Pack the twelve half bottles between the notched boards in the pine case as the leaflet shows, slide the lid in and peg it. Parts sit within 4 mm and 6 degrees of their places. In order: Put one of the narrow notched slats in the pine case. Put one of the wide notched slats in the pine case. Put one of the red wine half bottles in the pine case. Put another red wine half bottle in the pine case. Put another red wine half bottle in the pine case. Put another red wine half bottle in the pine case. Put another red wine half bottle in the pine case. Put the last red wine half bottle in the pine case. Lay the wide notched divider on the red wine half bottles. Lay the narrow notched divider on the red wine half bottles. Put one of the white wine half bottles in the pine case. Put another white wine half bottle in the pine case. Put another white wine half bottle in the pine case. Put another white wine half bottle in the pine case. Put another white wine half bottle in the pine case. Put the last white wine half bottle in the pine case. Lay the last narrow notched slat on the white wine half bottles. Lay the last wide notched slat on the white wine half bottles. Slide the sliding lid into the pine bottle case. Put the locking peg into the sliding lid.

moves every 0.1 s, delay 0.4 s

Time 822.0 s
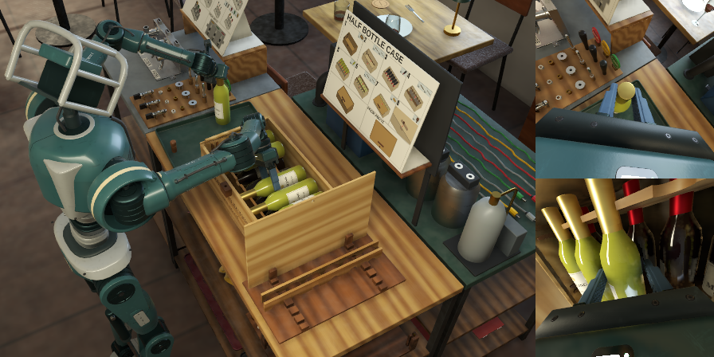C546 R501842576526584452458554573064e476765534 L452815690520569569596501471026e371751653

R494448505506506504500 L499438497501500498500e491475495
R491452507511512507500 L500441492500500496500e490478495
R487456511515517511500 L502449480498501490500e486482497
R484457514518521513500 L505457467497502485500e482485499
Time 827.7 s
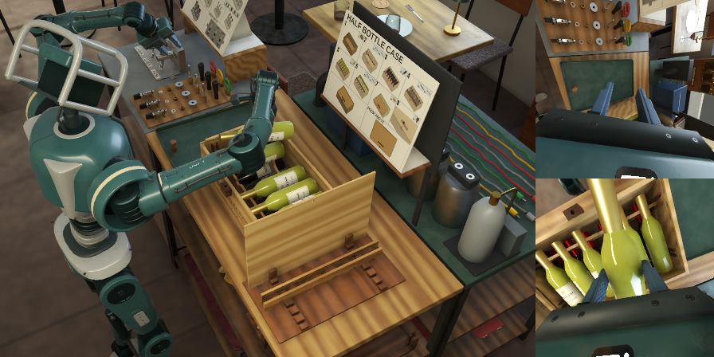C546 R490808594490599503463493592057e484751517 L415774670537583542588455512040e322747654

R499502500
hold
hold
R499505500
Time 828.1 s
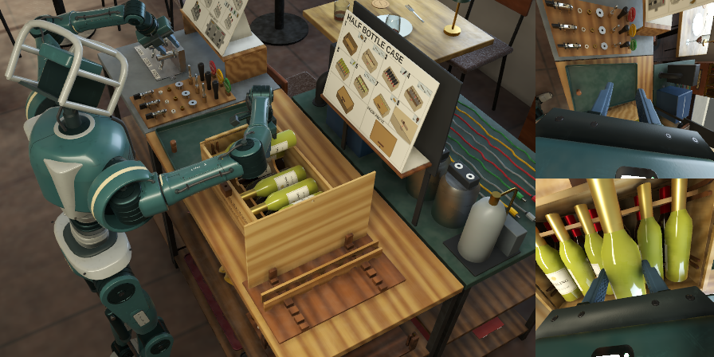C546 R493817592499600500450500587057e484754517 L414774672535584542589457513040e322747654

R499514500
R499526499
R499534499
R499536499
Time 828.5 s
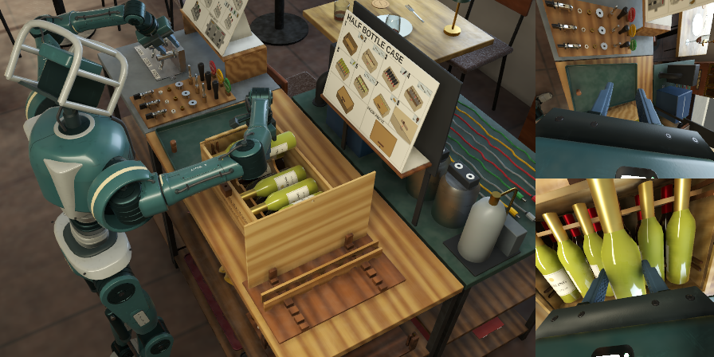C546 R492819592499600500450500587057e484755517 L414774672535584542589456513040e322747654

R500532499
R500523500 L499500500
R500514500e499504503
R500507500
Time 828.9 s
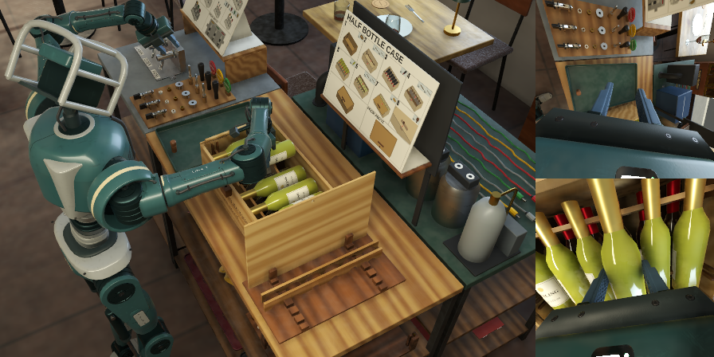C546 R492830591499600500450500587057e484760518 L414774672535584542589456513040e322747654

R500502500
hold
hold
R499500500
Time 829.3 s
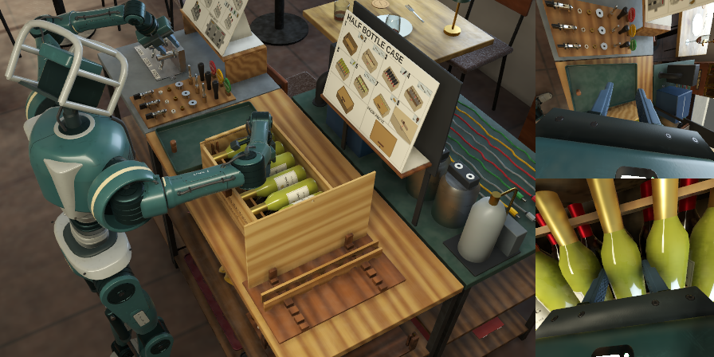C546 R492842591499600500450500587057e484766519 L414774672535584542589456513040e322747654

hold
R499500500500500500514
R499500500500500500504
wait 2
R500499500
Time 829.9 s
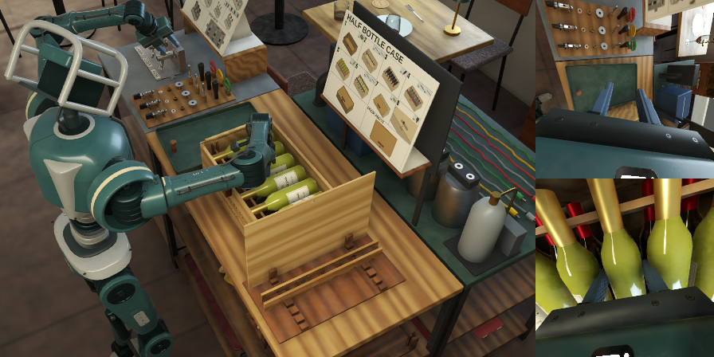C546 R492842591499600500450500587057e484766519 L414774672535584542589456513040e322747654

R500494500
R500484500
R500471501
R502460498500502500460
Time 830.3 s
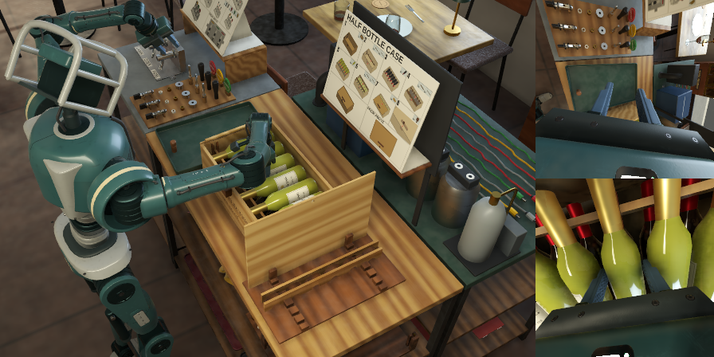C546 R492842591499600500450500587060e484766519 L414774672535584542589456513040e322747654

R504454492499506500500
R509454484498514501500
R515459474497522501500
R521465464496528501500
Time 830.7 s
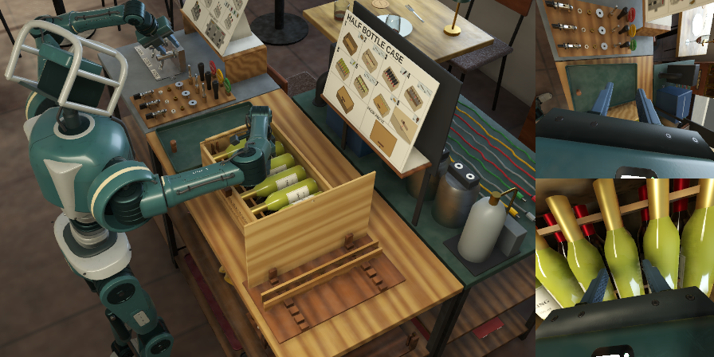C546 R492833591499600500450500587061e484762518 L414774672535584542589456513040e322747654

R524468458496532502500e504480468
R526470455496533502500e503483465
R527472453497533501500e502487464
R527474453497534501500
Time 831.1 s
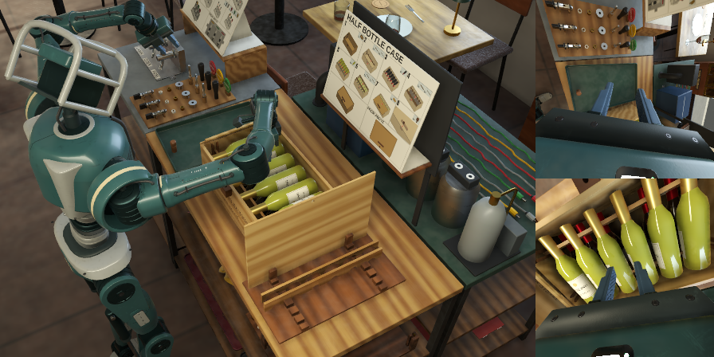C546 R497814582498600497474502596028e486752511 L414774672535584542589456513040e322747654

R528477453497534500500
R528479454497533500500
R528481453498534500500
R527484454498534500500
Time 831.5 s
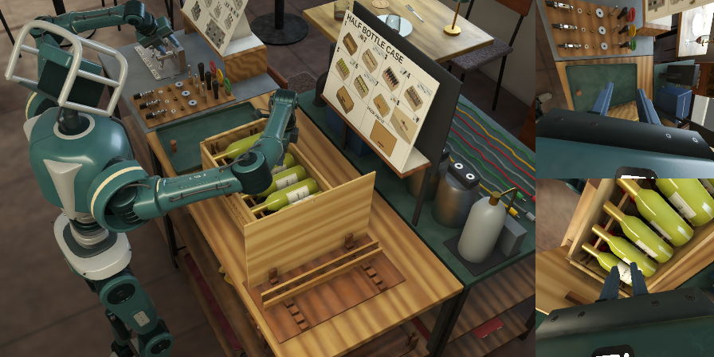C546 R508801561494600495524507597020e487745495 L414774672535584542589456513040e322747654

R525489455498533500500
R523495457498533500500e496499477
R522502459498534500500
R520509463498533500500
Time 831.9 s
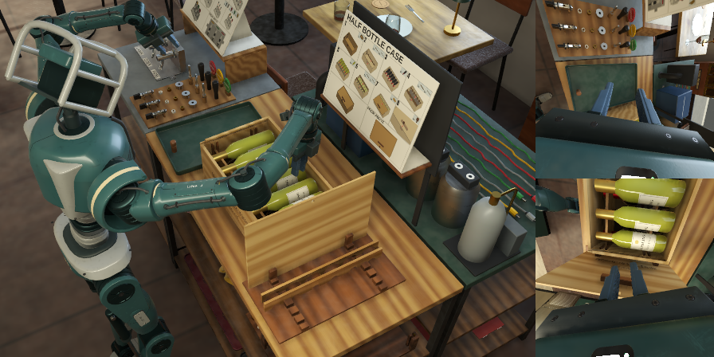C546 R521791537490599496574510567020e486743478 L414774672535584542589456513040e322747654

R518516464497534499500
R516523467497534499500
R513532472498533499500
R511542477498533498500
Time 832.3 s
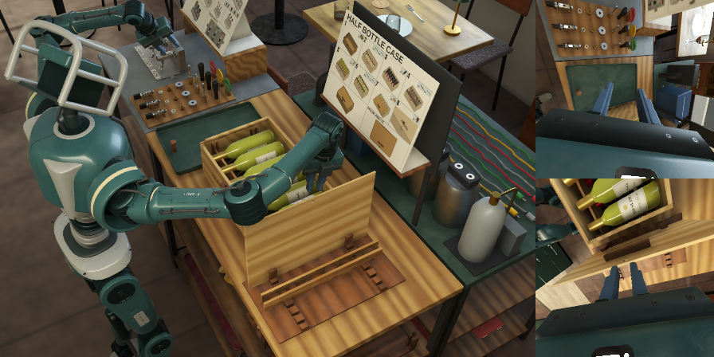C546 R530792519488599499597512522020e484744468 L414774672535584542589456513040e322747654

R509550481498534497500
R506555485498534497500e498514490
R503558488498533496500
R501559491498532496500
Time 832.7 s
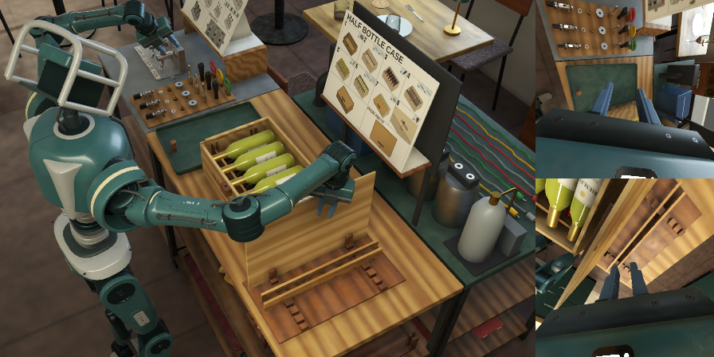C546 R535803508490599501597510477020e483748463 L414774672535584542589456513040e322747654

R501559494498529495500
R502554496499523496500
R502545498500515497500
R502532500500508498500
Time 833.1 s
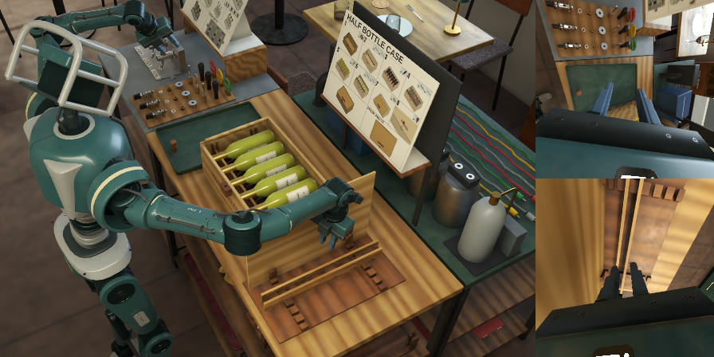C546 R537828502495600501573505432020e483755458 L414774672535584542589456513040e322747654

R501520501
R501510500
R500504500
hold
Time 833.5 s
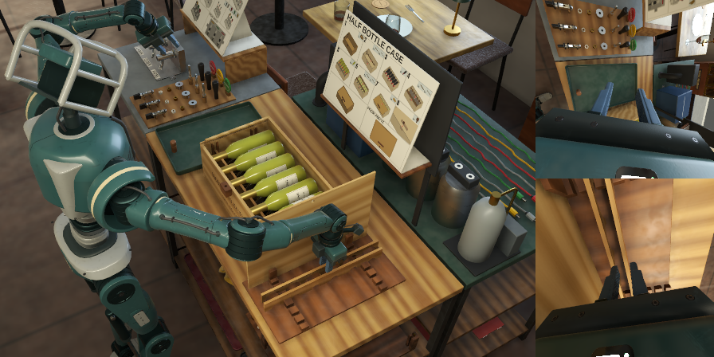C546 R537851501500600500549500413020e484764460 L414774672535584542589456513040e322747654

hold
hold
hold
hold
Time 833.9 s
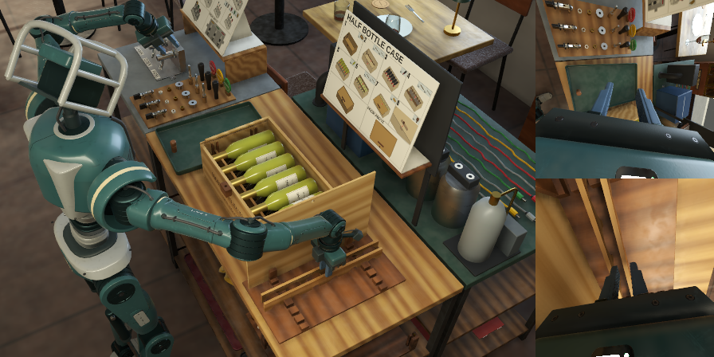C546 R537854501501600501549500413020e485765461 L414774672535584542589456513040e322747654

R501501500
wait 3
R500502500
R500505500
R500509500500501500500
R500512500
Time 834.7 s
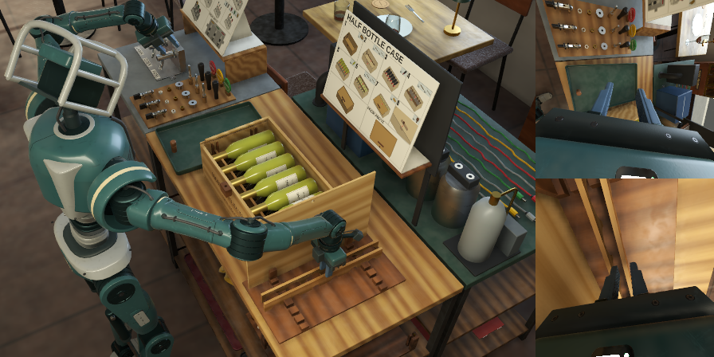C546 R538854501501600500549500413020e485765462 L414774672535584542589456513040e322747654

R500515499
R500516499
R500513500e502502507
R500509500e502500506
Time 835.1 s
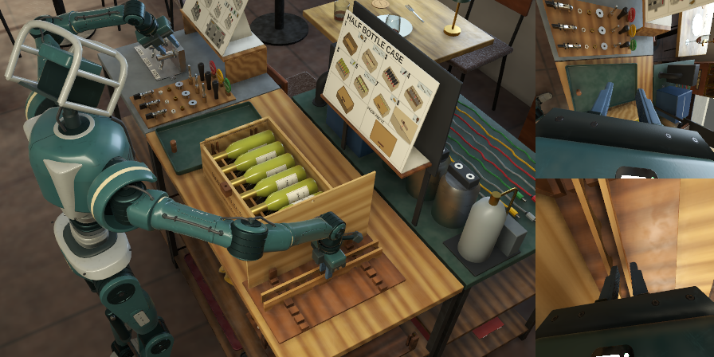C546 R537858501501600500548500412020e485767463 L414774672535584542589456513040e322747654

Re501502502
R500501500499500500480
hold
hold
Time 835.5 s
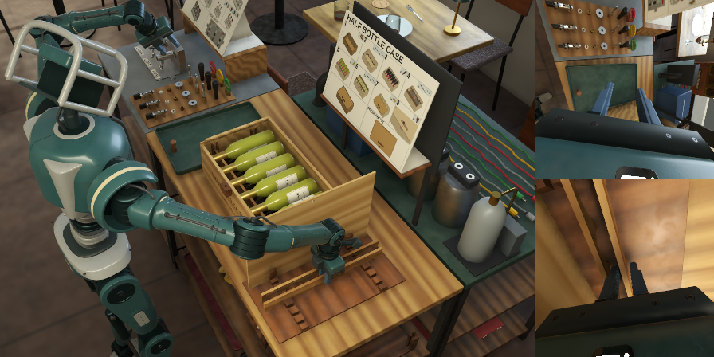C546 R538863501501600500548500412020e486769465 L414774672535584542589456513040e322747654

R500500499
R500499499
R500495499
R500488499
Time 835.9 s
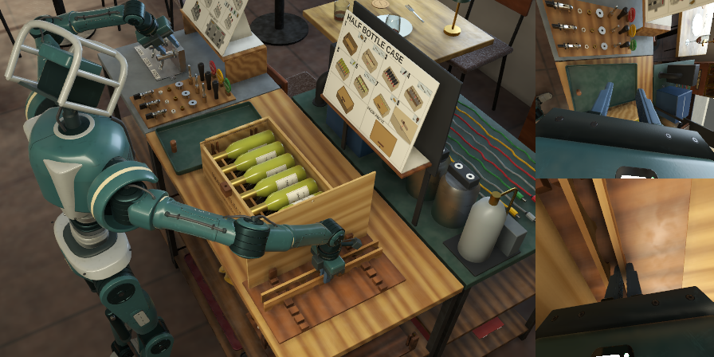C546 R538864501501600500548499412007e486769466 L414774672535584542589456513040e322747654

R500476499 L500500500
R500465499
R500455499
R501448499
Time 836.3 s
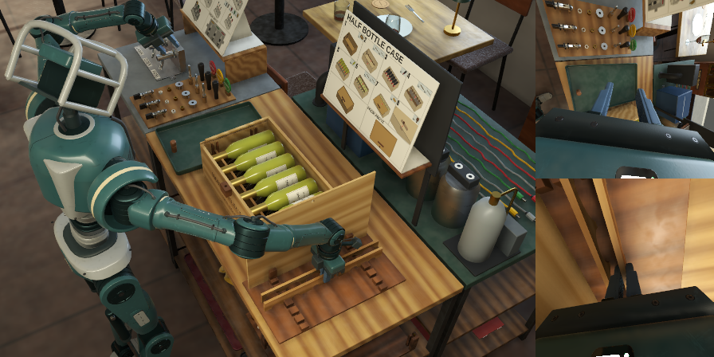C546 R537862501500600500548500412007e486769465 L414774672535584542589456513040e322747654

R502443499
R503440499500500500500
R500439500500499498500e493479490
R496441503500498497500
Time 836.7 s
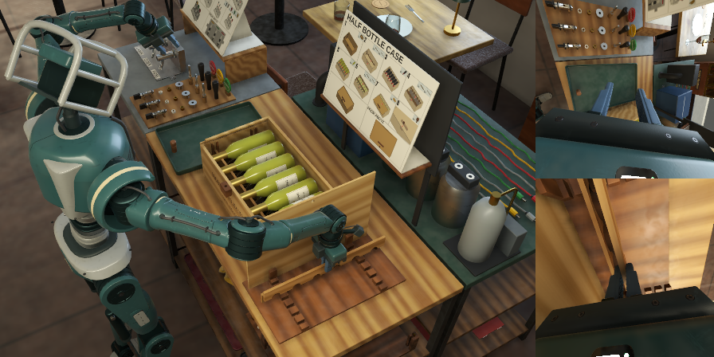C546 R538846500501600500548499412007e484763460 L414774672535584542589456513040e322747654

R490443508500497495500
R486445514499495494500
R482448521498493494500
R478453528497490496500
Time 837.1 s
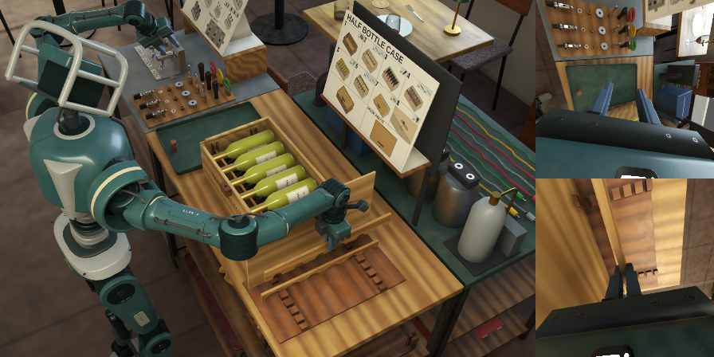C546 R538819500503600500549498413007e481754454 L414774672535584542589456513040e322747654

R473460533496488498500
R469467537495486499500
R465475542495484501500e505477525
R463482546495483503500
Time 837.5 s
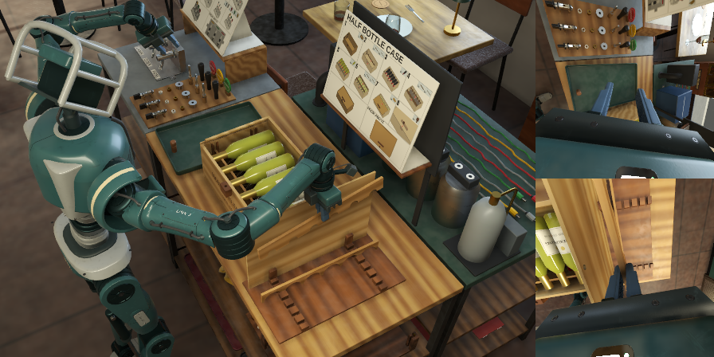C546 R531796507512599499556492418007e478748451 L414774672535584542589456513040e322747654

R462492547496481504500
R463501548497480505500
R462508547497478506500
R462513545498476506500e505495536
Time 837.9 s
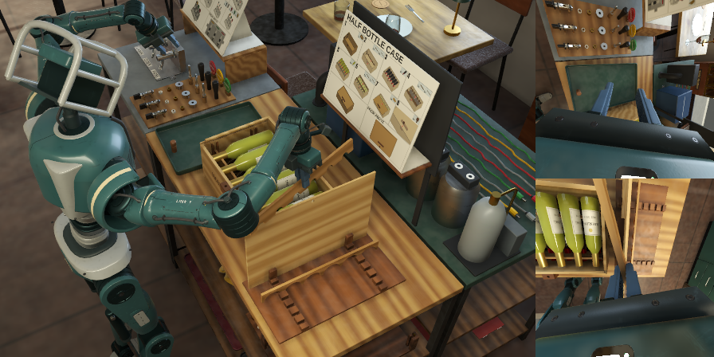C546 R517782524513599495573486433007e479740459 L414774672535584542589456513040e322747654

R462518542500474506500e504498533
R462522539501473506500e504503531
R465527537502470506500
R469531535504469506500
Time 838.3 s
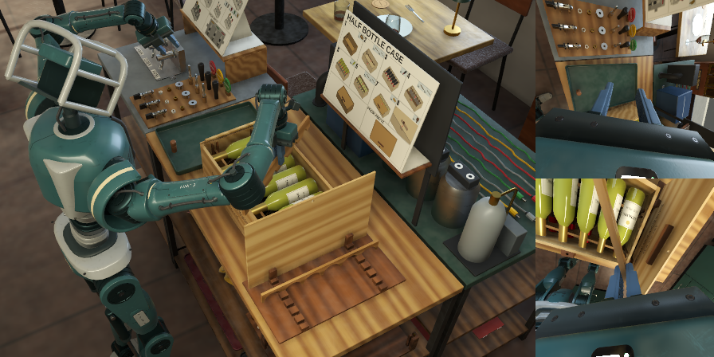C546 R501783544508599492591490461007e483735474 L414774672535584542589456513040e322747654

R473534530506468505500
R477536523507469503500
R484534516507475502500
R490530511506482501500
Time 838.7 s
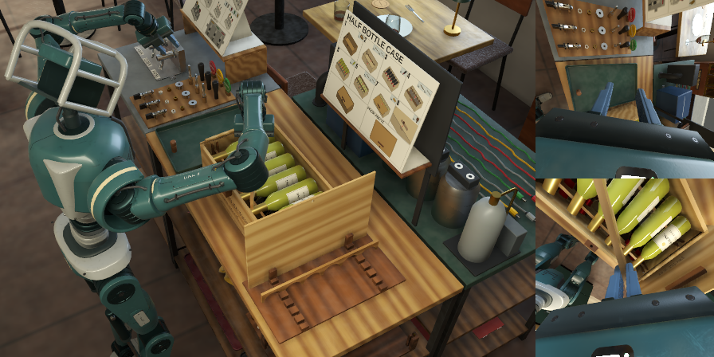C546 R484796563501600497600499509007e485738492 L414774672535584542589456513040e322747654

R494523506504489501500
R497515502
R500506501501499500500e500500501
R500502500
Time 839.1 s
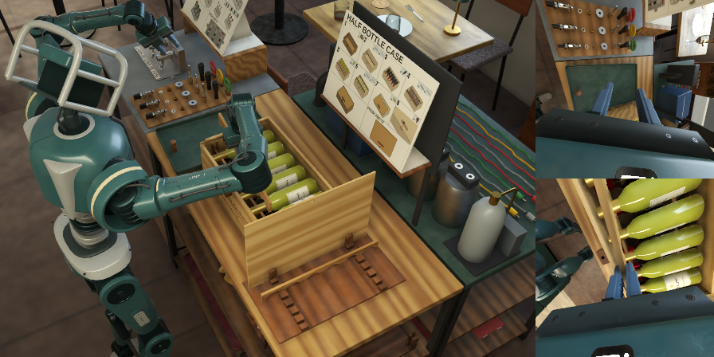C546 R477809570497600505590500543007e487744495 L414774672535584542589456513040e322747654

hold
hold
R501502500499500500500
R501505501
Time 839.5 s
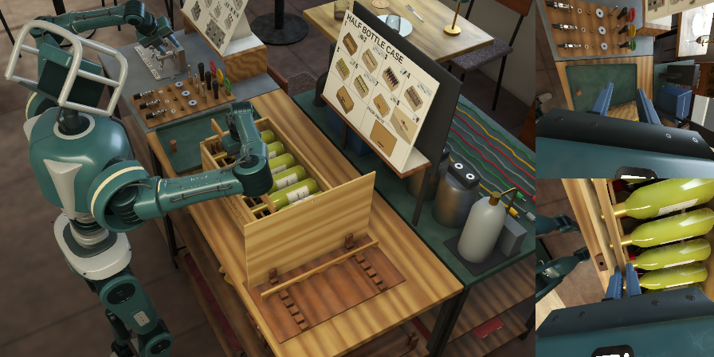C546 R476815572496600507587500550007e488748496 L414774672535584542589456513040e322747654

R500509501
R500512500
R501512498499500500500
R501511497498500499500
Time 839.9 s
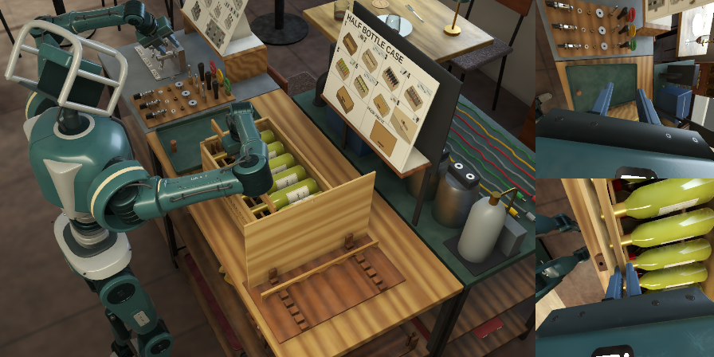C546 R476815572496600506587500550007e488748496 L414774672535584542589456513040e322747654

R501511498
R501510499498500499500
R501510499497500498500
R500511500497500498500
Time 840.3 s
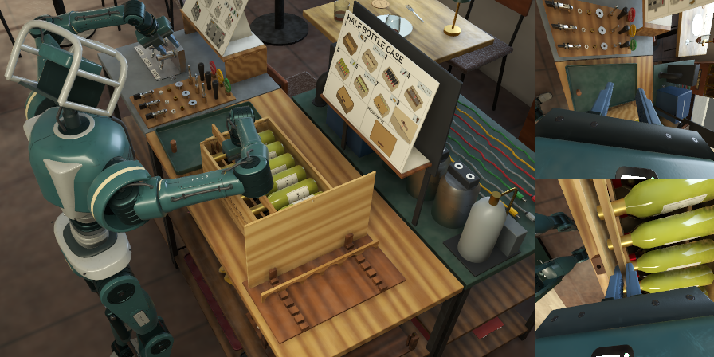C546 R477820571496600505587500550007e488750497 L414774672535584542589456513040e322747654

R500513501498500499500
R499515501
R499517500
R499517500
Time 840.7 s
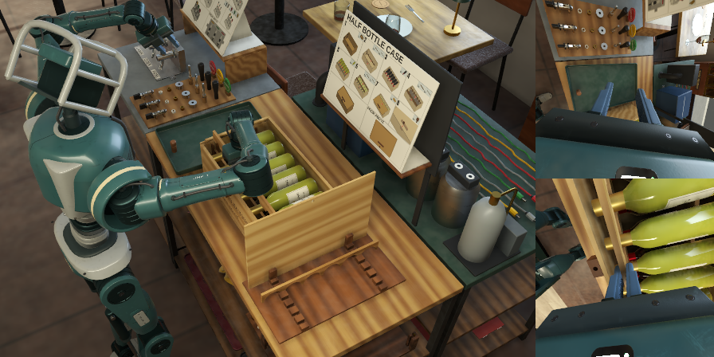C546 R477825571499600501587500550007e488751500 L414774672535584542589456513040e322747654

R500515500
R500511501
R500507500
R500504500
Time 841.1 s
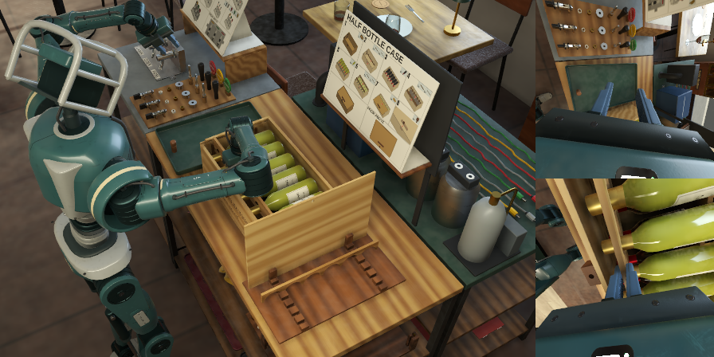C546 R477832571499600500587500550007e488754502 L414774672535584542589456513040e322747654

R500502500
hold
hold
R500500500
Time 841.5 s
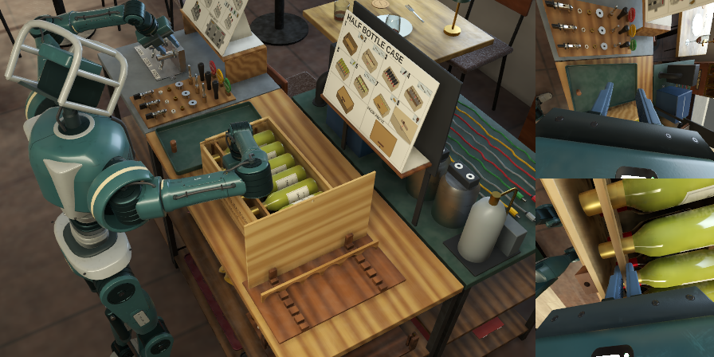C546 R477836571500600500587500550007e488757503 L414774672535584542589456513040e322747654

L500499500
L500499500
hold
R500500500500500500517
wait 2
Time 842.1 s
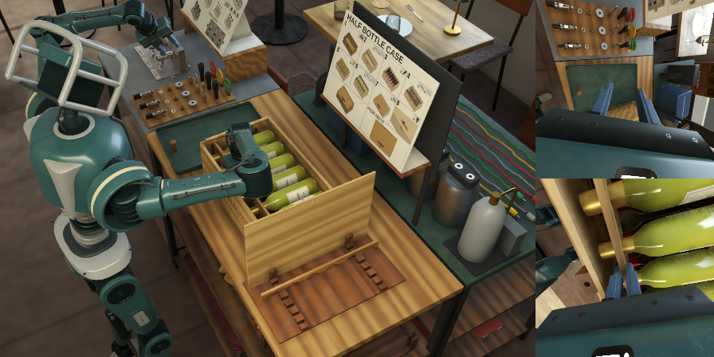C546 R477836571499600500587500550007e488757503 L414774672535584542589456513040e322747654

hold
R500498500
R500494500
R501485498500501500496
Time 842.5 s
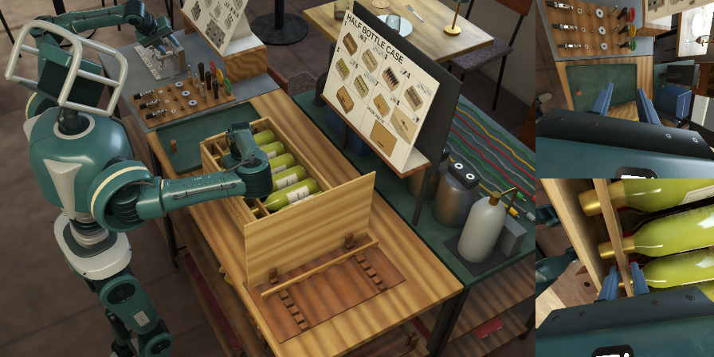C546 R477836571499600500587500550024e488757503 L414774672535584542589456513040e322747654

R504472495499503500500
R509462490499505500500 L500500500
R517458482499509500500
R524458474498513501500
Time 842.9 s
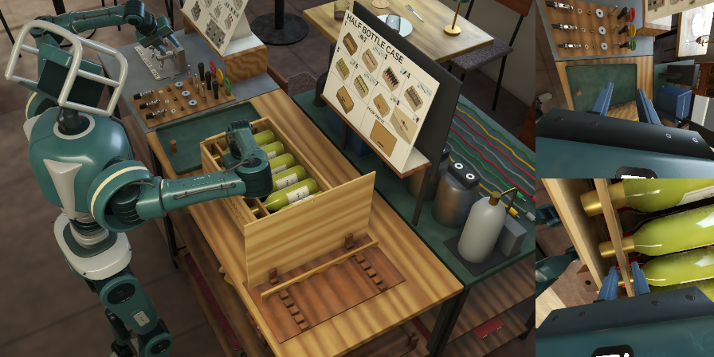C546 R477834571499600500587500550024e488757503 L414774672535584542589456513040e322747654

R527461468498516501500
R530463465498517501500
R533466464498517501500e495488467
R535468462499517501500e493489467
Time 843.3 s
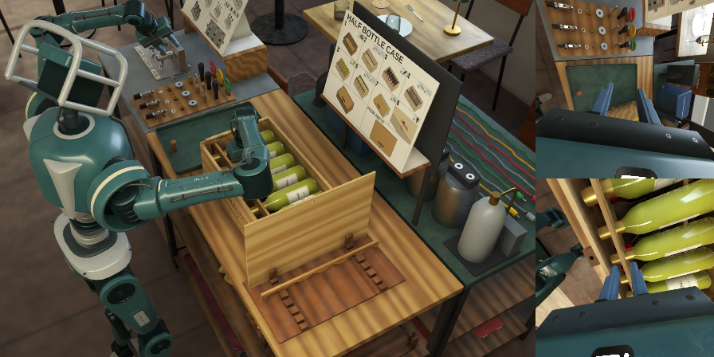C546 R482817565499600499592501540020e488750496 L414774672535584542589456513040e322747654

R534469459499517501500
R534471457499518501500
R536476456499519501500
R537483456499519501500
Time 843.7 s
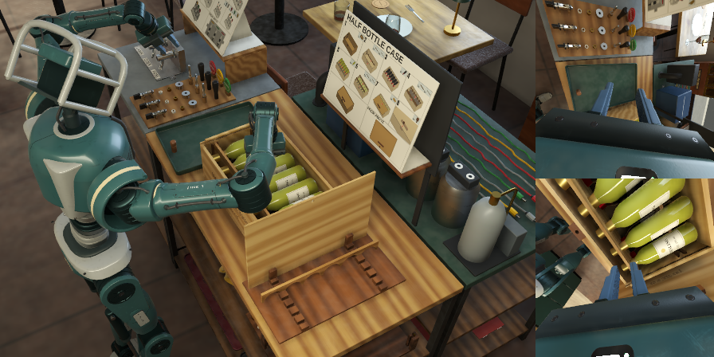C546 R495802550497600497599503515020e487744480 L414774672535584542589456513040e322747654

R537490456499520501500
R535498458500520501500
R533506463500520500500e496504486
R529515468500520500500
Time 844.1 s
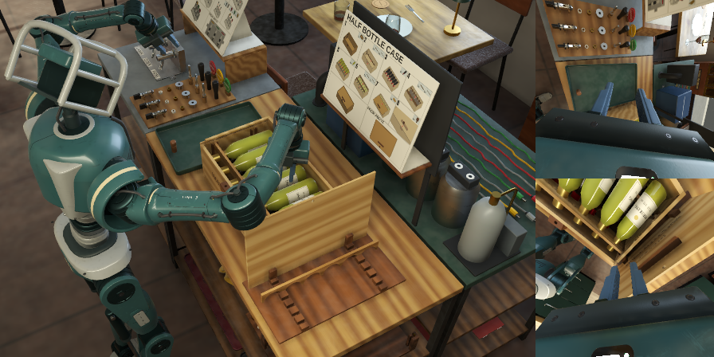C546 R510790531495600498599505487020e484743467 L414774672535584542589456513040e322747654

R526525473500520500500
R523536477499519500500
R518544484499518499500
R513551490500518499500
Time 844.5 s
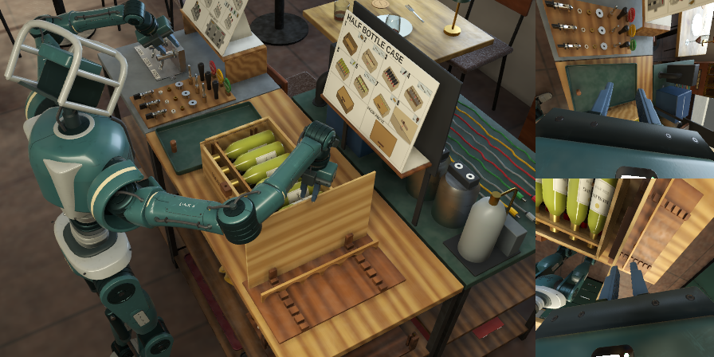C546 R525790513493600500591507458020e481745459 L414774672535584542589456513040e322747654

R509558495500518498500
R507561501500516498500
R505562505500515497500e506516509
R504558507500513497500e506514511
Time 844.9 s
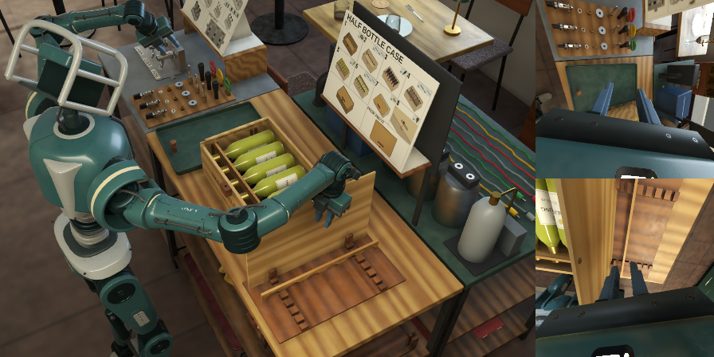C546 R534810504493600502572507431020e482753456 L414774672535584542589456513040e322747654

R501552506500510497500e505513511
R499545504500507498500
R498535503501504499500
R498524503501502499500
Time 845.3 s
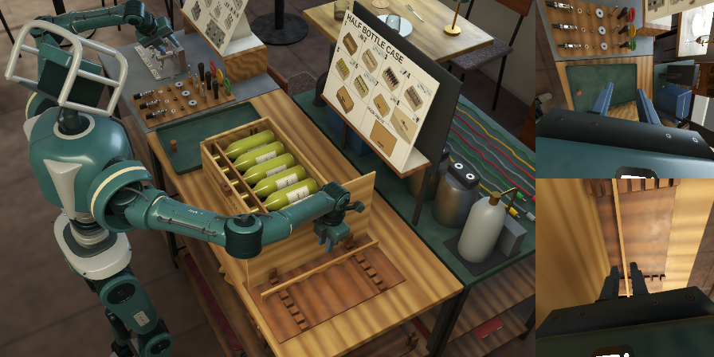C546 R536834505496600503557504418020e483758458 L414774672535584542589456513040e322747654

R499513502
R499506501
hold
hold
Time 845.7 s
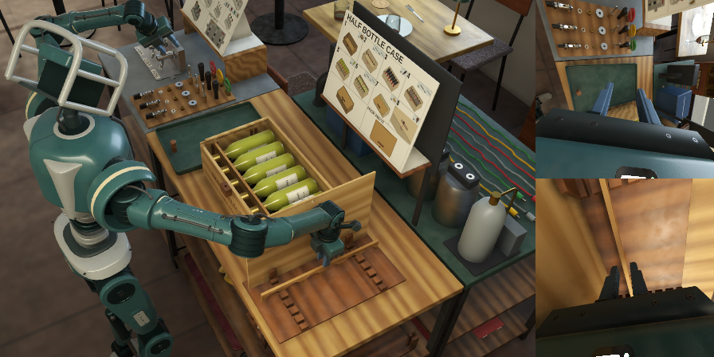C546 R536853507499600503548504413020e485765463 L414774672535584542589456513040e322747654

hold
R501501500
R501502501
R500505501
R500507501
R500510501
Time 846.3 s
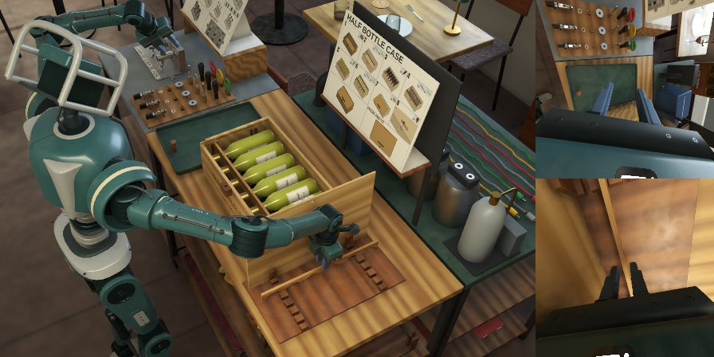C546 R535854508499600503548503413020e485766464 L414774672535584542589456513040e322747654

R500513501
R500513501
R500511501
R500507500
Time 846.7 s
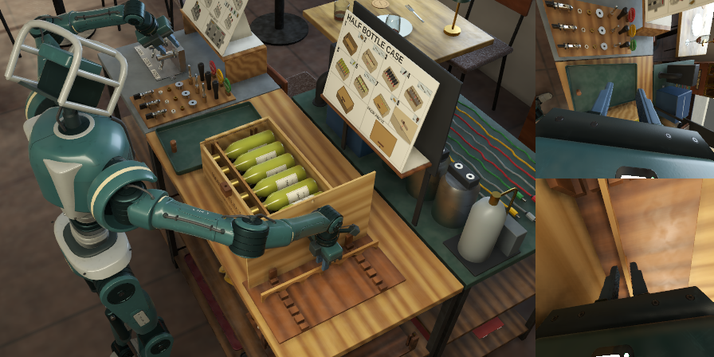C546 R535856508499600503549503413020e486767465 L414774672535584542589456513040e322747654

R500503500
hold
R500500500500500500480
hold
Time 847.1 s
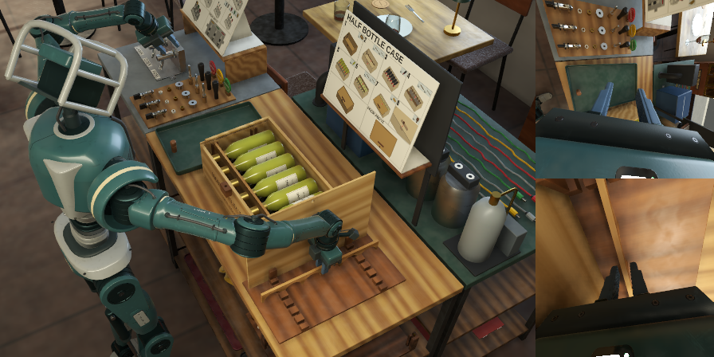C546 R535862508499600503549503413020e486770467 L414774672535584542589456513040e322747654

hold
hold
R500499500
R500495500
